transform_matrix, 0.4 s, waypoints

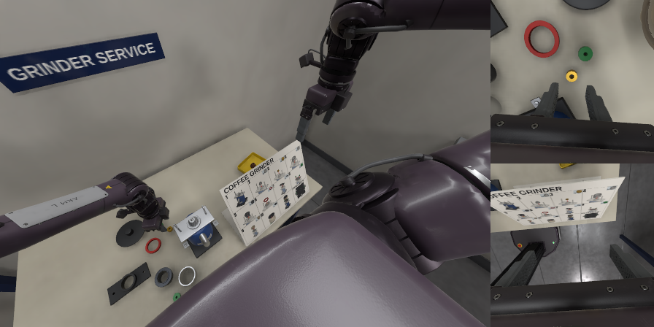R 284 -426 464, 0 0 -100, 0 -100 0, 110. L 506 65 76, -1 0 -100, 86 -51 -1, 40. Base. Camera 116 -49 752, 50 -39 -77, -62 -79 0
right matrix: 1.000 0.000 -0.002 0.284 0.000 -1.000 0.001 -0.426 -0.002 -0.001 -1.000 0.464; gripper: 0.110
left matrix: 0.506 0.863 -0.011 0.506 0.863 -0.506 0.004 0.065 -0.003 -0.012 -1.000 0.076; gripper: 0.040
base: 0.000 0.000 0.000

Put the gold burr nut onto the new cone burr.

right matrix: 1.000 0.000 -0.002 0.283 0.000 -1.000 0.002 -0.427 -0.002 -0.002 -1.000 0.464
left matrix: 0.639 0.770 -0.005 0.505 0.770 -0.639 0.004 0.067 0.000 -0.006 -1.000 0.018
